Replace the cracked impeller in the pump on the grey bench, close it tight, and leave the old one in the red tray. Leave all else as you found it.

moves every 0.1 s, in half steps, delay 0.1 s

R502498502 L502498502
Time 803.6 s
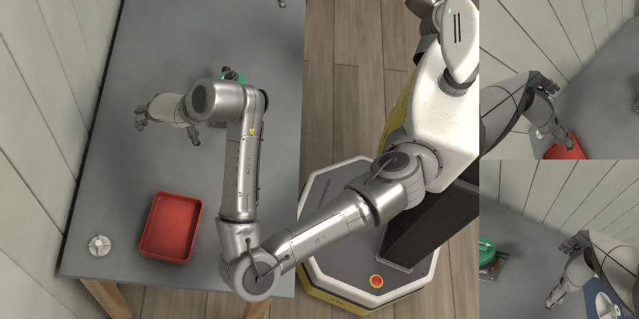C563 R527755488500600500407500538104t509490633i525612635m507613635r489613631e594729550 L478757392500600500592500462104t509510633i525388635m507387635r489387631e521762316

B495500500
B482500500
B466500500
B454500500
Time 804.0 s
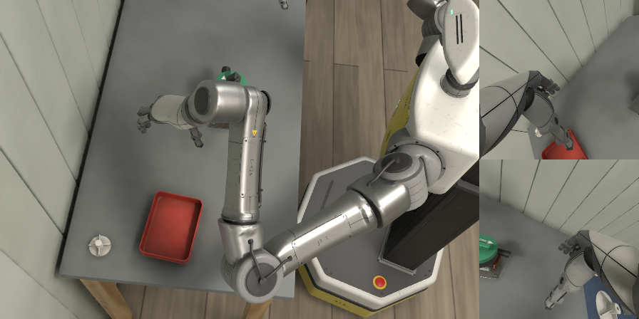C563 R530756487501600500408501538104t509490633i525612635m507613635r489613631e597728549 L482758391501600500592499462104t509510633i525388635m507387635r489387631e524762315

B449500500
L504498499 B451500500
B459500500
B473500500
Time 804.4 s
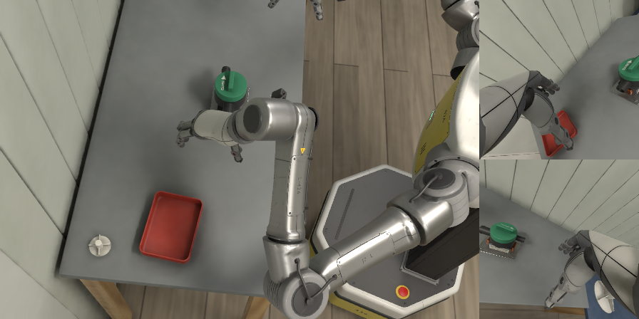C563 R550755479500600500407500538104t509490633i525612635m507613635r489613631e616728541 L501756383500600500592500462104t509510633i525388635m507387635r489387631e543762307

R496502503
hold
hold
hold
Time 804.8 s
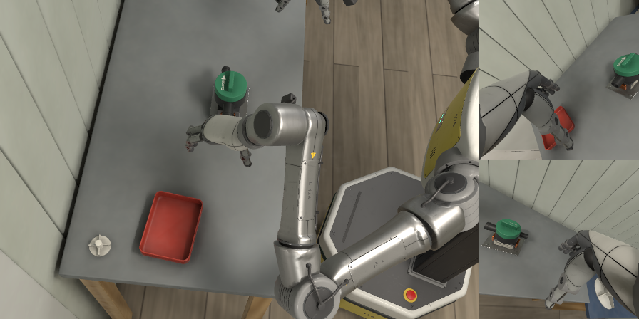C563 R554756477500600500408500538104t509490633i525612635m507613635r489613631e622729538 L506757381501600500592499462104t509510633i525388635m507387635r489387631e549762305

hold
L508494499
hold
hold
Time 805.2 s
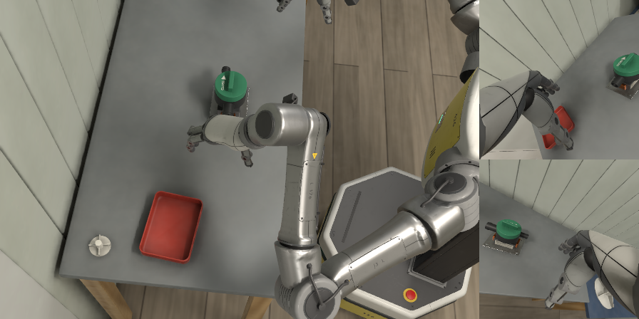C563 R555755476500600500407500538104t509490633i525612635m507613635r489613631e622728538 L507757381500600500592500462104t509510633i525388635m507387635r489387631e549762305

hold
hold
hold
Li498500500m499510500r500504501
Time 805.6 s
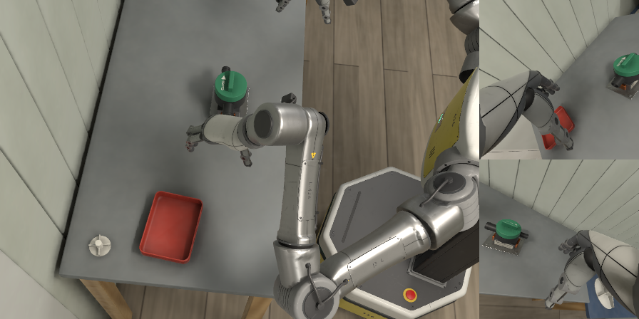C563 R555755476500600500407500538104t509490633i525612635m507613635r489613631e622729538 L506757381500600500592500462104t509510633i525388635m507387635r489387631e549762305

Li495500500m498537491r499525499
Li493500500m499558467r499561478
Li494500500m501550450r500563450
Lm501526461r502537445
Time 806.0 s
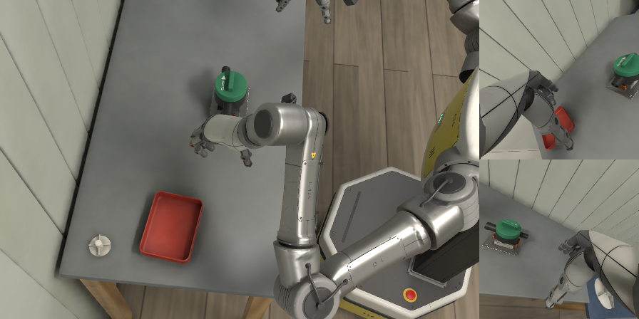C563 R555755477500600500408500538104t509490633i525612635m507613635r489613631e622729538 L506757381500600500592500462081t509510633i519388635m505439614r487435621e549762305

Lr502509464
Lm501502493r501499488
Lm501500495r500500496
Lm500500496
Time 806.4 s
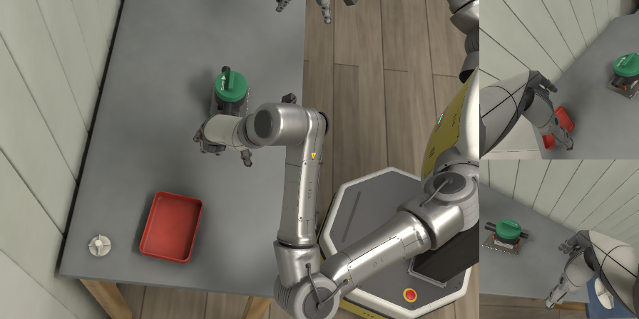C563 R555755476500600500408500538104t509490633i525612635m507613635r489613631e622729539 L506757381500600500592500462073t509510633i517388634m506453584r489456573e549762305

hold
L503498504t500496500i499506501
R508498509 L505500517500498500500t501493501i499510501e495490507
R513498516 L506504536500494502500t502491501i500512501
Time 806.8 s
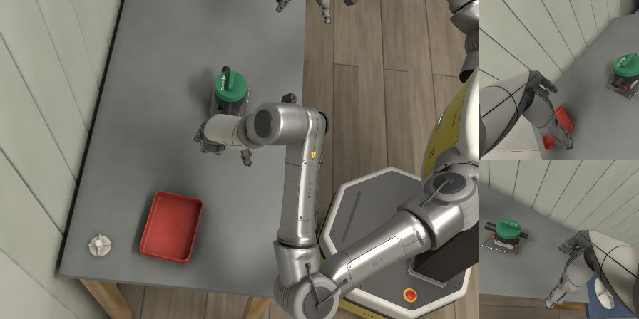C563 R555755477500600500407500538104t509490633i525612635m507613635r489613631e622729539 L506757381500600500593500462069t509508633i516392635m506453580r489456572e549762305

R516500522 L509506557500492502500t501490500i500510500e489466520
R516500522 L512510573500490500500t502490500i500510500e486448529
R518498525 L512510583500488500500t502490500i500510500e481444544
R522498533 L513512589500488500500t502490500i500511500e473458561
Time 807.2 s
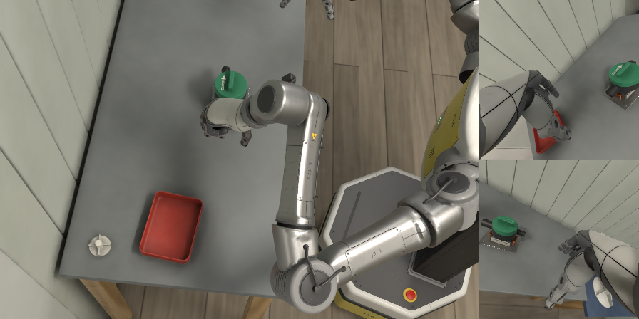C563 R557755481500600500407500538104t509490633i525612635m507613635r489613631e625729541 L507759394500600500595500469049t511495634i516406635m506453580r489456572e547755309

R524500537 L513514593502486502500t502490500i500511500e473462571
R527498538 L514514595502486502500t502490500i500511500e476462575
R526498538 L513512593502486502500t502490500i500511500e477468581
R527498538 L513512593500486500500t501492500i500505500e480468586
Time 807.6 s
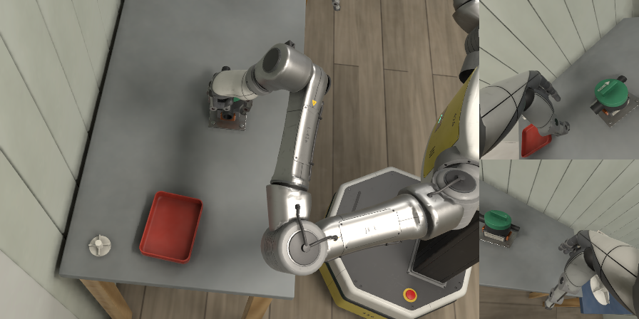C563 R562755489500600500407500538104t509490633i525612635m507613635r489613631e633730546 L509763414500600500598500478030t513483634i516420635m506453580r489456572e541745323

R526498538 L511514591500486500500t501493500i500505500e484470588
R526498538 L510514587502488502500t499500500i500505499e490470585
R526498536 L510516575502490502500t501485497i503521495m500500498r500500497e494476574
R524498533 L510518561502490502500t500499500i500501500m500499500r500500499e496486563
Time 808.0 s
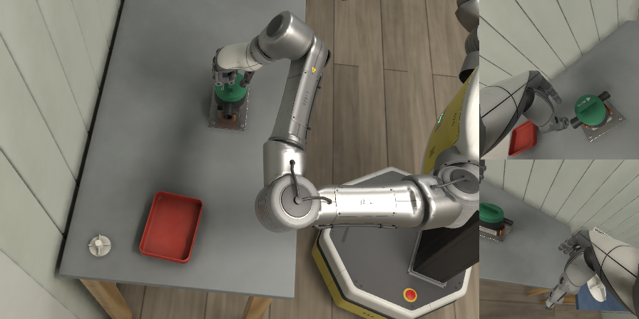C563 R567755497500600500407500538104t509490633i525612635m507613635r489613631e643732551 L511766434500600499599500488020t514476634i517427635m506453580r489456572e538738341

R518500525 L507522543t500498500m500500501
R513498518 L505524530500496500500m500500501
R512498514 L502530514r500500501
R512498514 L502532502
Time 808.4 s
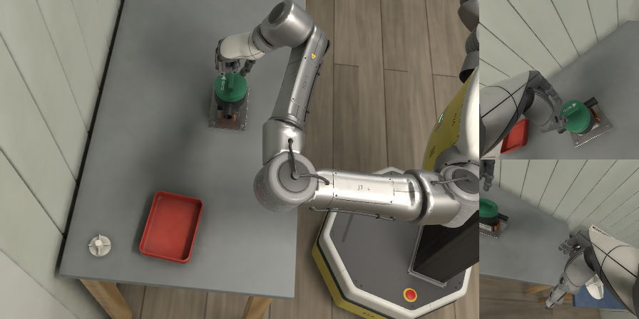C563 R570756503500600500407500538104t509490633i525612635m507613635r489613631e650733553 L512770442500600499600500493016t515472634i517428635m507453580r489456571e537737352

R510498509 L502520498
hold
hold
hold
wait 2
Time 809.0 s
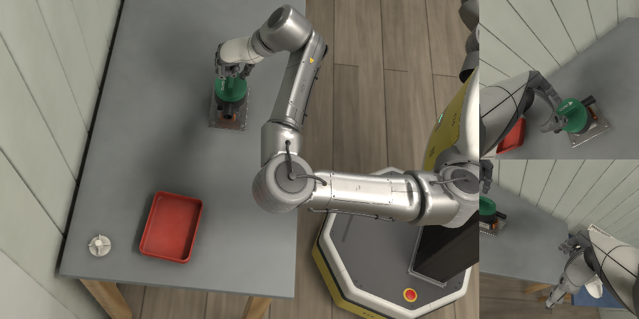C563 R572756505500600500408500538104t509490633i525612635m507613635r489613631e653733554 L512775443500600499600500493016t515472634i517427635m507453580r489456571e536739353

R501496496 L503496495
hold
R501496496
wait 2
L500510498502500502500t500499500i499501500
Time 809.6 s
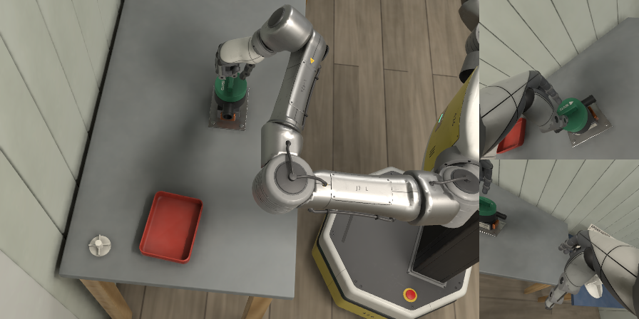C563 R572755505500600500408500538104t509490633i525612635m507613635r489613631e653733554 L512774443500600499600500493016t515472634i517427635m507453580r489456571e536739352

L498522498502502502500t501496500i500504500
L498528498
R502498498 L500526498i500505500
L502518498t500497501i500505500
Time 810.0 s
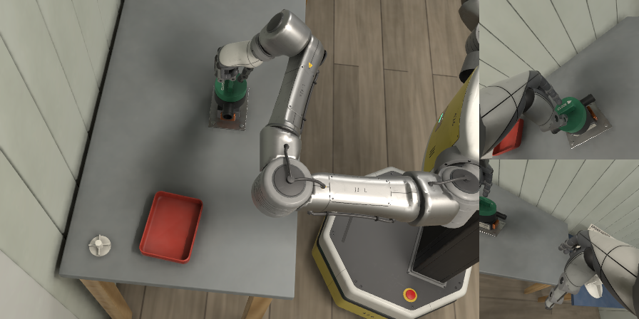C563 R572755505500600500408500538104t509490633i525612635m507613635r489613631e653733554 L511778443500600500600500492011t515469634i517430635m507453580r489456571e536742351

L502508498i500505500
L502502498t500497500i500505500
L502502498500498500500t501495500i501505500
L502500498500494500500t501495500i500503500
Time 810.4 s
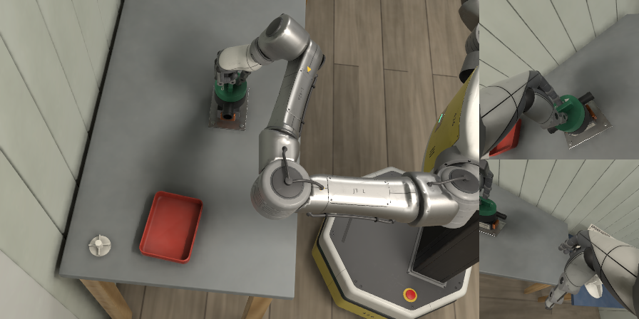C563 R572755505500600500408500538104t509490633i525612635m507613635r489613631e653733554 L511781443499600500600501492006t516466635i517435636m507453580r489456571e536744351

L502498498500488500500t501495500i500500499
L504498499500474500500t501495500i500500499e502486524
L502498500500460500500t501492497i502511497e506464536
L502498498500452500500t502476490i505528489m500500497r500500497e511448541
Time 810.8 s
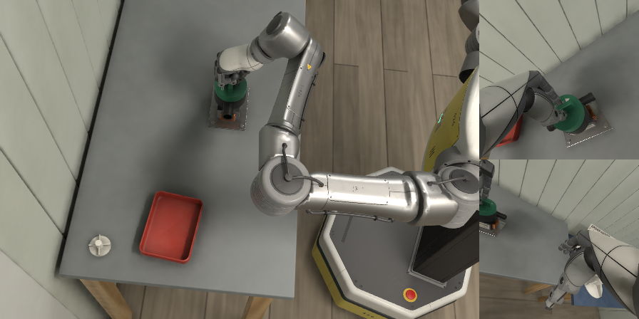C563 R572755505500600500408500538104t509490633i525612635m507613635r489613631e653733554 L512782443500600500600500503001t517461635i517435635m507453580r489456571e536742354

L502498498500450500500t505461479i508541477e515440544
L502498498500448500500t506457475i509544472m500500496r500500497e519442552
L504498497500448500500t506456475m500500497r500500497e521446551
L504498499500452500500t506456475i508542473m500500497r500500497e524446551
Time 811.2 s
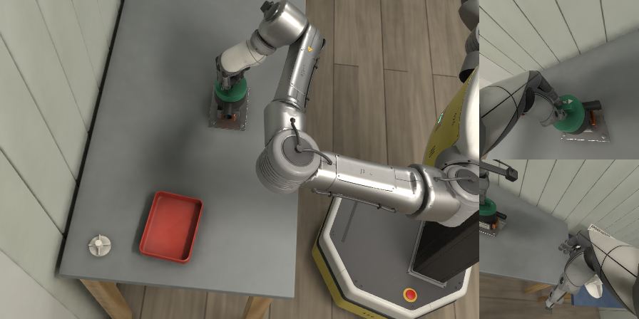C563 R572755505500600500408500538104t509490633i525612635m507613635r489613631e653733554 L511782443500600501592500538000t517461634i519439635m507453577r489456568e539730362

L502498498500456500500t506457475m500500497r500500497e524450549
L502498498500472500500t506457475m500500497r500499497
Lt506457475m500500497r500499497
Lt506458475i509543472m500500497r500499497
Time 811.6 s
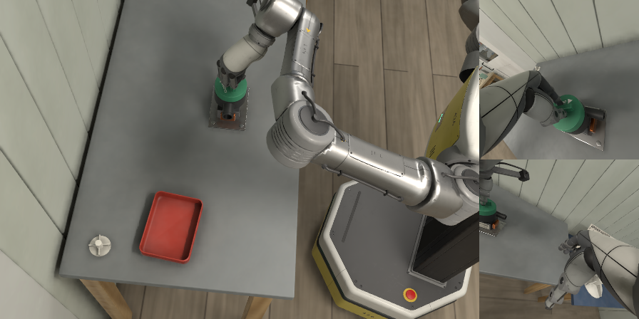C563 R572755505500600500408500538104t509490633i525612635m507613635r489613631e653733554 L512782443499600501578500562000t517460634i518438635m507453574r489456565e543721370

Lt506458475m500500497r500499497
Lt504467484i507534482r500499499
Lt501488496i502513496m500500501r500500501e505492507
L500496500t500501500i501500500m500500502r500501502
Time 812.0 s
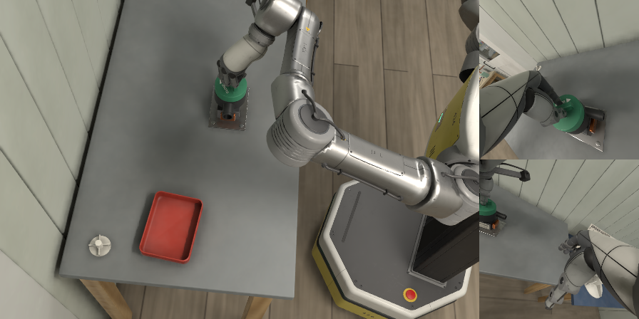C563 R572755505500600500408500538104t509490633i525612635m507613635r489613631e653733554 L512782443499600500577500563000t517460634i517438635m507453570r489455561e543721371

L499496504i500499500e509488515
L495496507e509484519
L485496510t500500499i500500499e512484522
L473496508500502500500t500502499i500498499e511484520
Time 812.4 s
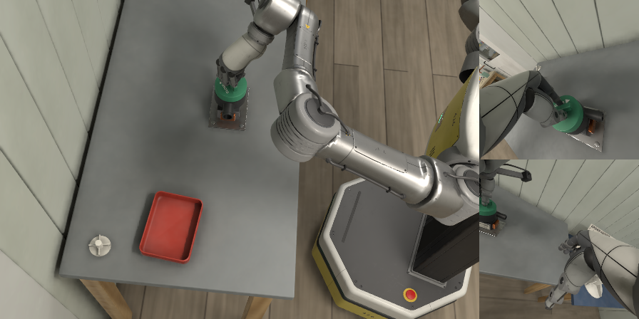C563 R572755505500600500407500538104t509490633i525612635m507613635r489613631e653733554 L511781444500600500577500564002t516463634i517436636m507453572r489455563e545717373

L461496494500506500500t499505499i499493500m500500502r500500502e505494503
L454496477500508500500t499507499i499490500m500502504r500501505
L461498460502508500500t499508499i499489500m500502504r500501506
L476496451502508502500t499508499i500489500m500501504r500501505
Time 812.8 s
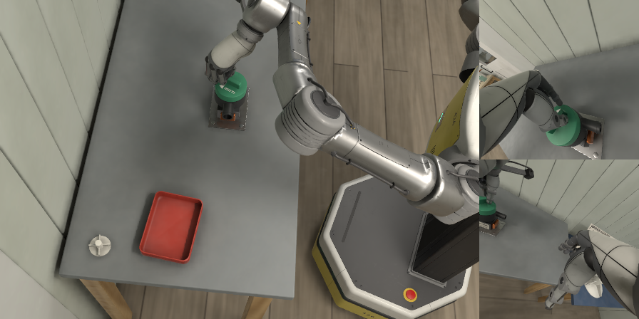C563 R572755505500600500408500538104t509490633i525612635m507613635r489613631e653733554 L504781444500600500579500561016t515474634i517431635m507453574r489456565e546715373

L496496452500508502500i499493500r500500503
L515498457498508500500m500500502r500500502
L534498472500510500500m500499503
L541498489500510500500
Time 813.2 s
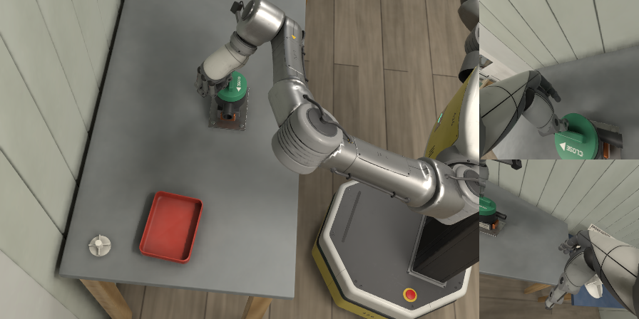C563 R572755505500600500408500538104t509490633i525612635m507613635r489613631e653733554 L501781435500600500582500557025t514478633i516420635m507454578r489457570e545715363

L540498510500508500500t499504501
L534498525500508500500e503494520
L522498535500510500500e503496532
L506498539500508500500
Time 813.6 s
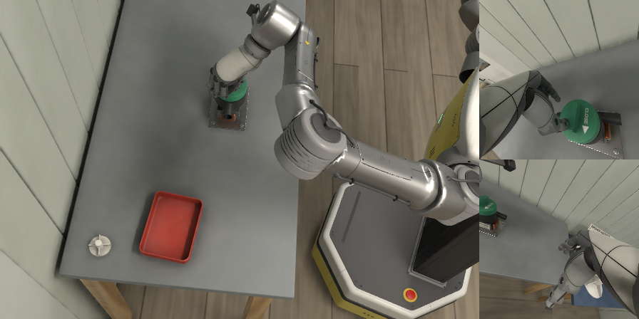C563 R572755505500600500407500538104t509490633i525612635m507613635r489613631e653733554 L509780436499600501586500551026t514479633i516420635m507453580r489457571e546713362

L490498538500508500500t500502501
L475498530500508500500
L464498516500508500500t500499500
L460498501502508500500t500496500
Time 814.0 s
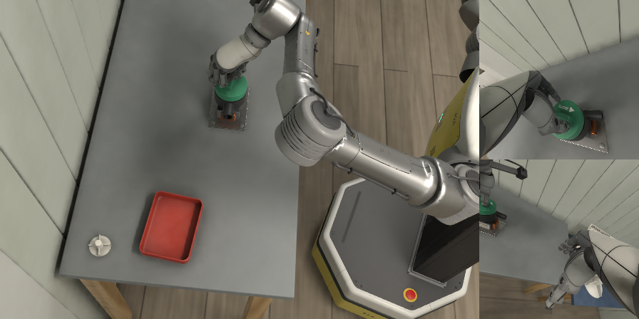C563 R572755505500600500408500538104t509490633i525612635m507613635r489613631e653733554 L508780444500600500589500546030t513483634i516420635m507453580r489457571e546714368

L465498483502508500500t501494500
L471498470500506502500t501492500
L485498460500506502500t501491499
L501498455500508502500t501491499e492508453
